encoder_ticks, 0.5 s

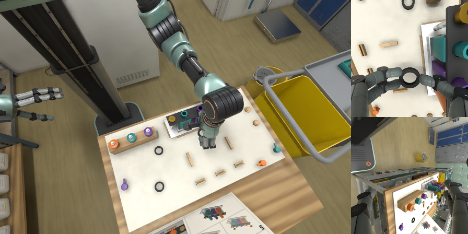R joints -42 8 136 55 -90 -83, 189 -76 196, -3 76 -65, 1 65 76, 126, tips 0 -75 146, 12 74 147, -12 74 147. L joints 11 21 92 21 -103 -15, 473 358 134, 1 0 -100, -96 27 -1, 29, tips 0 25 130, 12 -20 131, -12 -22 130. Torso joints 945. Base. Camera 568 173 692, -32 21 -92, 43 90 5
1569,2141,3595,2677,1027,1104,126,0,-75,146,12,74,147,-12,74,147,2172,2286,3098,2288,881,1881,29,0,25,130,12,-20,131,-12,-22,130,945,0,0,2048

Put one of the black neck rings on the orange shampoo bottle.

1569,2142,3595,2677,1027,1105,126,0,-75,146,12,74,147,-12,74,147,2004,2598,3191,2597,991,2076,15,0,19,128,12,-15,129,-12,-18,129,945,0,0,2048
